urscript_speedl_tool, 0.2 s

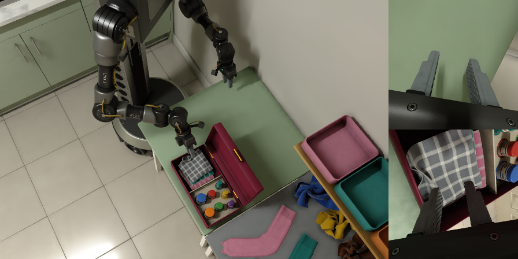R 43 1645 606, 28 84 -46, 43 -54 -72, 30. L 232 1691 1009, 16 95 -26, -50 31 81, 36. Base. Camera 1753, 3 91 40, 100 -3 0

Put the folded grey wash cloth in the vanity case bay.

speedl(in_tool([-0.001, 0.006, -0.032, 0.05, 0.00, 0.00]), a=5) # right
rq_move(181) # right
speedl(in_tool([0.000, 0.000, 0.000, 0.00, 0.00, 0.00]), a=5) # left
rq_move(171) # left
set_base([0.000, 0.000, 0.00])
